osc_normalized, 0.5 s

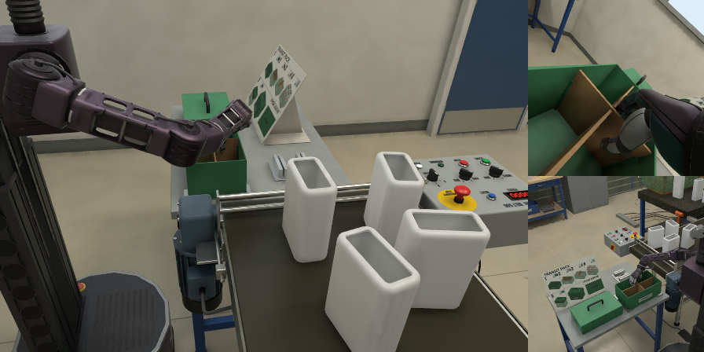R 475 107 13, -5 15 -99, -19 97 16, 41, tips 12 13 105, 18 67 105, 4 66 105, -11 66 102, -23 68 92. Base. Camera 325 -1007 621, 22 81 -54, 97 -24 3

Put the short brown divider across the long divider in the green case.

[0.026, -0.124, 0.492, -0.016, 0.005, -0.133, 0.01, 0.000, 0.000, 0.000, 0.002, -0.007, 0.000, 0.000, 0.000, 0.000, 0.000, 0.000, 0.000, 0.000, 0.000, 0.000, 0.000, 0.000, 0.000]
